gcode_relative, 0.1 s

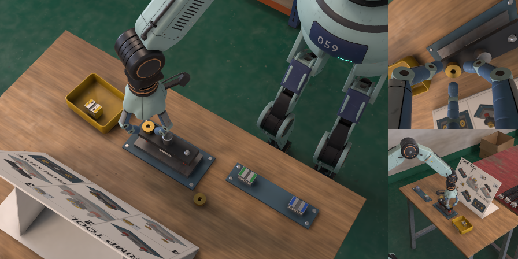R 506 -248 87, 0 0 -100, 87 49 0, 38, tips 0 -27 147, 23 14 146, -23 14 147. Base. Camera 996 180 1191, -42 -26 -87, -54 84 1

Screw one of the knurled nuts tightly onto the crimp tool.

G91 G1 X-0.1 Y-0.1 Z-1.8 A0.1 B0.2 C12.2 S38.0
